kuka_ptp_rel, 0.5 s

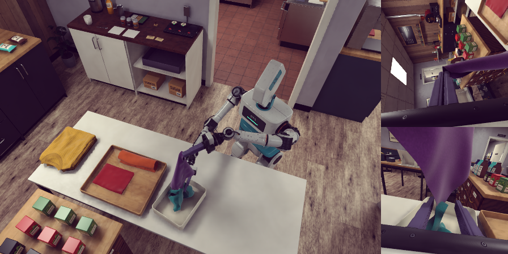R joints 52 2 -37 54 50 -19 -22, 781 35 174, 81 56 -19, 57 -82 1, 54. L joints 131 17 -116 72 63 -35 -20, 748 53 558, 96 -22 -18, -17 4 -98, 2. Torso joints 358. Base. Camera 1179 700 1721, -38 -52 -77, -80 59 -1

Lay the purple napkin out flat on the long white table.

R: PTP_REL {A1 -2.59, A2 1.18, A3 1.03, A4 4.07, A5 -2.53, A6 -0.93, A7 1.80}
R: GRIP(53.9)
L: PTP_REL {A1 0.34, A2 -0.33, A3 0.49, A4 -1.20, A5 1.95, A6 -0.17, A7 -2.14}
L: GRIP(0.8)
